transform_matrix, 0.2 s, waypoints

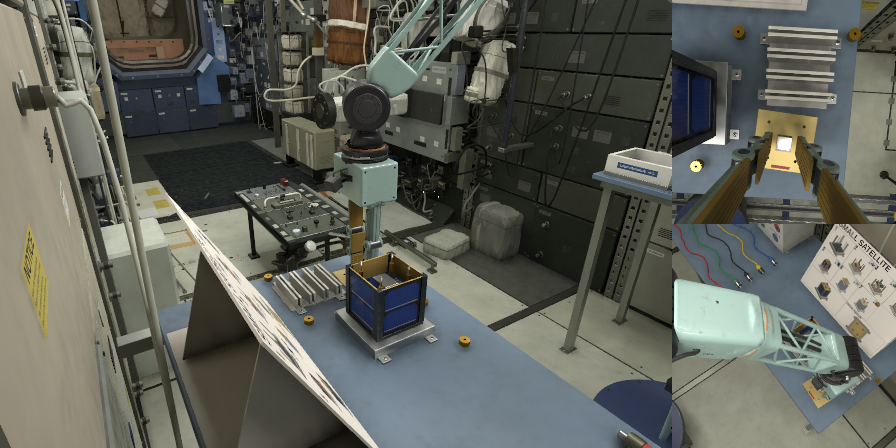R 806 -433 853, 0 0 -100, -8 -100 0, 41. Camera 1262 250 1327, -45 -79 -42, -87 50 -1
matrix: 0.997 -0.080 -0.003 0.806 -0.080 -0.997 0.002 -0.433 -0.003 -0.002 -1.000 0.853; gripper: 0.041

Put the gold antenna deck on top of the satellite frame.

matrix: 0.997 -0.080 -0.001 0.805 -0.080 -0.997 0.000 -0.433 -0.001 0.000 -1.000 0.850
